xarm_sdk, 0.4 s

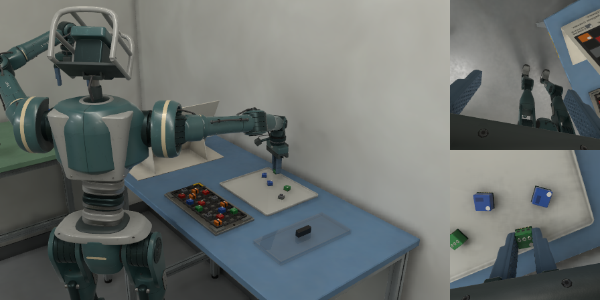R 497 -577 47, 0 -1 -100, 90 44 -1, 20. L 479 251 408, 0 0 -100, 0 -100 0, 110. Base. Camera -1312 -495 910, 92 7 -40, 8 -100 0
right.set_servo_cartesian([497.1, -576.9, 46.6, -179.5, 0.6, 116.2])
right.set_gripper_position(155)
left.set_servo_cartesian([479.3, 250.6, 407.6, 180.0, 0.0, 0.0])
left.set_gripper_position(850)
base.move(0.0, 0.0, 0.0)

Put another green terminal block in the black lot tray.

right.set_servo_cartesian([456.6, -525.3, 61.1, -179.9, -0.1, 119.3])
right.set_gripper_position(124)
left.set_servo_cartesian([479.3, 250.5, 407.6, 180.0, 0.0, 0.0])
base.move(0.1, 0.1, 0.0)
